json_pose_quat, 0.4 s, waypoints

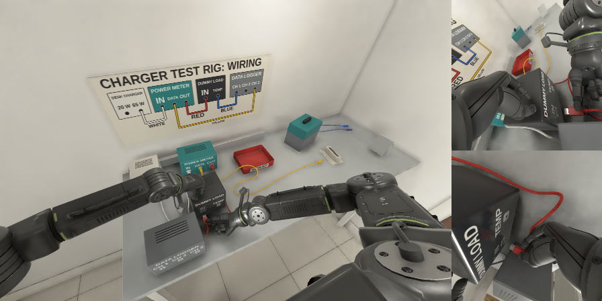R 420 -89 43, 37 93 -4, -2 -4 -100, 3, tips 13 34 103, 19 50 105, 5 49 105, -8 36 47, -18 35 43. L 488 -82 123, 4 -9 -100, -45 89 -10, 5, tips 13 -27 104, 13 -52 105, 5 -37 62, -8 -34 55, -18 -33 50. Base. Head -23 43. Camera 127 -32 666, 67 -29 -68, -39 -92 0
{"right": {"position": [0.420, -0.089, 0.043], "rotation": [0.680, -0.708, 0.137, -0.130], "gripper": 0.003, "thumb": [0.013, 0.034, 0.103], "index": [0.019, 0.050, 0.105], "middle": [0.005, 0.049, 0.105], "ring": [-0.008, 0.036, 0.047], "little": [-0.018, 0.035, 0.043]}, "left": {"position": [0.488, -0.082, 0.123], "rotation": [0.010, -0.232, 0.972, -0.048], "gripper": 0.005, "thumb": [0.013, -0.027, 0.104], "index": [0.013, -0.052, 0.105], "middle": [0.005, -0.037, 0.062], "ring": [-0.008, -0.034, 0.055], "little": [-0.018, -0.033, 0.050]}, "base": [0.000, 0.000, 0.000], "head": [-0.401, 0.750]}

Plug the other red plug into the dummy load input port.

{"right": {"position": [0.421, -0.091, 0.042], "rotation": [0.681, -0.708, 0.137, -0.130], "gripper": 0.000, "thumb": [0.015, 0.051, 0.096], "index": [0.018, 0.041, 0.102], "middle": [0.004, 0.040, 0.101], "ring": [-0.008, 0.036, 0.046], "little": [-0.018, 0.034, 0.044]}, "left": {"position": [0.489, -0.082, 0.116], "rotation": [0.010, -0.232, 0.971, -0.049], "gripper": 0.010, "thumb": [0.012, -0.022, 0.106], "index": [0.013, -0.053, 0.105], "ring": [-0.009, -0.034, 0.055]}, "head": [-0.400, 0.751]}
